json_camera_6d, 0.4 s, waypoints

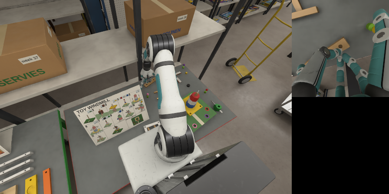R 8 -144 1083, 0 55 83, -68 -61 41, 7, tips 0 -11 146, 99 -32 140, 6 9 147, -8 10 147, -101 -33 140. Base. Camera 888, 0 -55 -83
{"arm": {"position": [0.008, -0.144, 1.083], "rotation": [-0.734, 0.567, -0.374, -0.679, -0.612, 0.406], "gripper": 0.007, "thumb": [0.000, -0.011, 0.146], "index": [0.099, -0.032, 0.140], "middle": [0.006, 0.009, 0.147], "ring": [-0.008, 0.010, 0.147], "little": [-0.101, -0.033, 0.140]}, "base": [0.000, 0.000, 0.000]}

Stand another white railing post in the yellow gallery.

{"arm": {"position": [0.056, -0.169, 1.027], "rotation": [-0.547, 0.689, -0.476, -0.837, -0.443, 0.321], "gripper": 0.000, "thumb": [0.000, -0.003, 0.142], "index": [0.090, -0.030, 0.144], "middle": [0.002, 0.002, 0.143], "ring": [-0.003, 0.004, 0.143], "little": [-0.100, -0.033, 0.140]}, "base": [0.000, 0.000, 0.000]}
